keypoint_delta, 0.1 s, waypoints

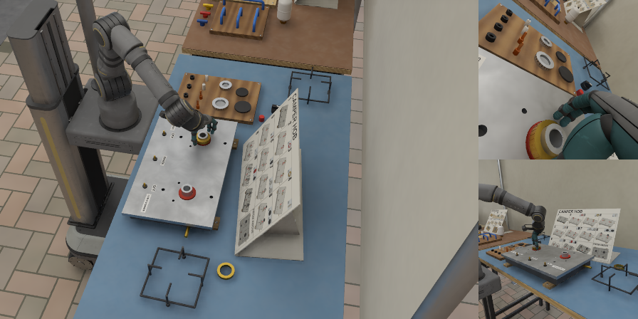R -81 1168 1103, -1 100 0, 64 0 77, 59, tips 13 4 104, 20 76 106, 5 75 106. Base. Camera 1229, 2 76 65, 100 -3 0

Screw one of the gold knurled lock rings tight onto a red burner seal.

R500500501507499509492499490t500507500i500495500m500493500 B501500500
